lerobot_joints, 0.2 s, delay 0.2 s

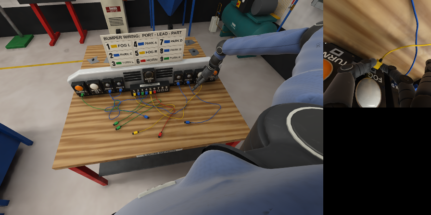R joints 81 75 -112 80 -45 0 -1, 708 -777 937, 24 0 -97, -14 99 -4, 63, tips 0 -13 175, 15 126 155, -15 19 178. Torso joints 944. Base. Head -30 53. Camera 120 -49 1752, 52 -30 -80, -51 -86 0
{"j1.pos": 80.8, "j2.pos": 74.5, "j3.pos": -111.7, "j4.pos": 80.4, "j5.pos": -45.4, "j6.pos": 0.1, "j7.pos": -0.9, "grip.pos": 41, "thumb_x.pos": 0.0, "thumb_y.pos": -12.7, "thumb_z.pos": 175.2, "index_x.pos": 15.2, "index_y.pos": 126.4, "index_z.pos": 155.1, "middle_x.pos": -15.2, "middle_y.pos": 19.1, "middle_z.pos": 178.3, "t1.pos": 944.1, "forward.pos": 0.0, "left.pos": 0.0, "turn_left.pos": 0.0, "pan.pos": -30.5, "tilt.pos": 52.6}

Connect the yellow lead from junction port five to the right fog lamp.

{"j1.pos": 80.6, "j2.pos": 73.1, "j3.pos": -111.3, "j4.pos": 77.6, "j5.pos": -46.0, "j6.pos": 2.1, "j7.pos": -1.1, "grip.pos": 31, "thumb_x.pos": 0.0, "thumb_y.pos": -5.4, "thumb_z.pos": 172.7, "index_x.pos": 15.2, "index_y.pos": 126.3, "index_z.pos": 155.2, "middle_x.pos": -15.2, "middle_y.pos": 7.1, "middle_z.pos": 173.8, "t1.pos": 944.1, "forward.pos": 0.0, "left.pos": 0.0, "turn_left.pos": 0.0, "pan.pos": -30.4, "tilt.pos": 52.6}
